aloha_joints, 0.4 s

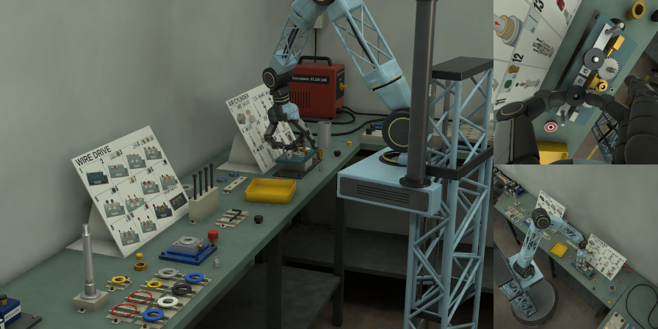R joints -15 27 -31 119 3 37 125, 587 -156 95, -5 -20 -98, -77 -62 16, 29, tips 0 -27 157, 30 95 176, 0 25 160, -30 95 176. Torso joints 480. Base. Camera -812 2098 809, 55 -78 -28, -82 -57 -1
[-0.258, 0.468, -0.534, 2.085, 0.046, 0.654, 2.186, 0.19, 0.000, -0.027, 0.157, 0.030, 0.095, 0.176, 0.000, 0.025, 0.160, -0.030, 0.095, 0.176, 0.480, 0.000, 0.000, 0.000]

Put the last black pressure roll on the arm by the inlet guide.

[-0.252, 0.483, -0.526, 2.090, 0.055, 0.634, 2.181, 0.10, 0.000, -0.020, 0.154, 0.030, 0.095, 0.176, 0.000, 0.012, 0.154, -0.030, 0.094, 0.177, 0.480, 0.000, 0.000, 0.000]
